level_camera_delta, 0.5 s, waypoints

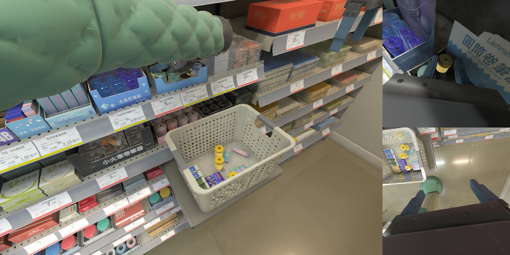R 391 157 469, 0 100 0, 82 0 58, 110. L -116 227 532, -80 47 36, 41 0 91, 39. Camera 1533, -3 69 73, 100 5 0

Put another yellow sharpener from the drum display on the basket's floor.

R500500500500500500500 L498501501500500500499
